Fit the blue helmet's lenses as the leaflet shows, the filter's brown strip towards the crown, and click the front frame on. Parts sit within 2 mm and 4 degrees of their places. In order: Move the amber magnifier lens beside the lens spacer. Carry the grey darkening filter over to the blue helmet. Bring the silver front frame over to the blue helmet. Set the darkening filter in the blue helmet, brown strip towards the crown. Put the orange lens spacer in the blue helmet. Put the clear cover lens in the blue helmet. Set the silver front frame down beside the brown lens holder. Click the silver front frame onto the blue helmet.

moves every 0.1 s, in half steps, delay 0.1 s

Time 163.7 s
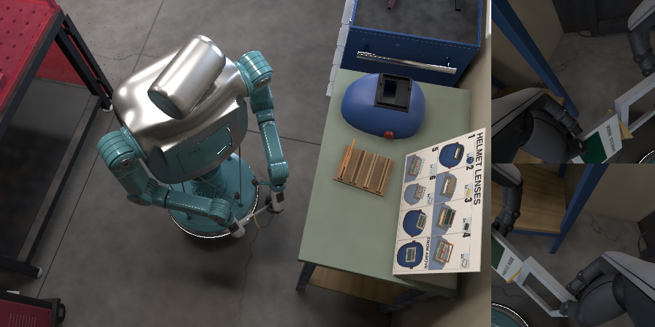C566 R465916368484591538556540428000t515540623i522553625m503552625e388853382 L499919389462592513455469584002t514463624i520446625m503447624e493850472

R500458503e501458508 L498458499e497460500
R502458504e501458508 L498458499e499460502
R503460502e503458510 L498460499e499460502
R502458501e503458510 L498458499e497460500
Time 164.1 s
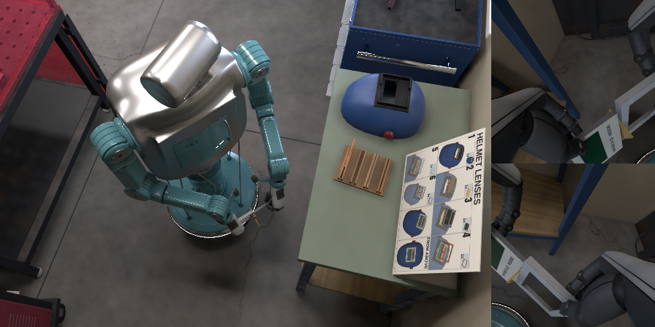C566 R465907368484591538556540428000t515540623i522553625m503552625e388843384 L499910389462592513455469584002t514463624i520446625m503447624e493842472

R502458501e501458508 L498458499e497460500
R500460503t502536479i497475486m502491496e502458507 L498460499e497460500
R503458502e502458507 L498458499e499460502
R503458502e502458507 L498458499e499460502
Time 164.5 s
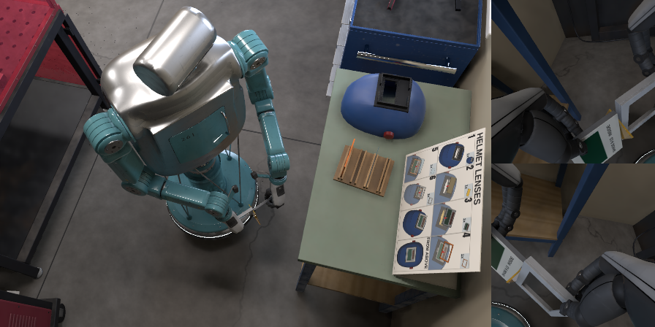C566 R465898368484591539556540428000t515540623i522553625m503552625e389834386 L499901389462592513455469584002t514463624i520446625m503447624e493833472

R502460501e502458507 L498460499e497460500
R502458501e502458507 L498458499e497460500
R503460502e502458507 L498460499e497460500
R502460504e502458507 L497460500e499460502
